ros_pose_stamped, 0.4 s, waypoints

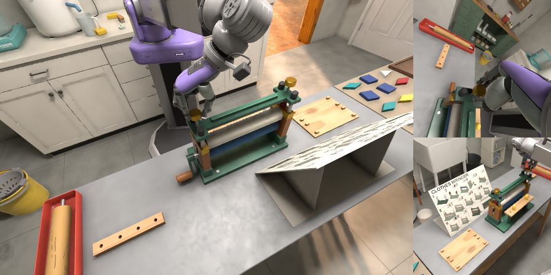R 641 197 274, 0 -1 -100, -2 -100 1, 25, tips 15 26 122, 25 66 123, 6 67 123, -8 29 64, -17 31 56. Base. Camera 991 240 586, -65 -4 -76, 2 100 -7
pose: {position: {x: 0.6408, y: 0.1971, z: 0.2741}, orientation: {x: 1.000, y: -0.008, z: -0.002, w: 0.004}}
gripper: {position: 0.0252}
thumb: {thumb_x: 0.0153, thumb_y: 0.0260, thumb_z: 0.1219}
index: {index_x: 0.0247, index_y: 0.0657, index_z: 0.1233}
middle: {middle_x: 0.0060, middle_y: 0.0667, middle_z: 0.1232}
ring: {ring_x: -0.0075, ring_y: 0.0288, ring_z: 0.0637}
little: {little_x: -0.0167, little_y: 0.0314, little_z: 0.0562}
base: {forward: 0.0000, left: 0.0000, turn_left: 0.000}

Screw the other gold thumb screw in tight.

pose: {position: {x: 0.6406, y: 0.1977, z: 0.2738}, orientation: {x: 1.000, y: -0.007, z: -0.003, w: 0.004}}
gripper: {position: 0.0390}
thumb: {thumb_x: 0.0155, thumb_y: 0.0189, thumb_z: 0.1219}
index: {index_x: 0.0238, index_y: 0.0754, index_z: 0.1231}
middle: {middle_x: 0.0060, middle_y: 0.0751, middle_z: 0.1229}
ring: {ring_x: -0.0078, ring_y: 0.0288, ring_z: 0.0671}
little: {little_x: -0.0166, little_y: 0.0314, little_z: 0.0572}
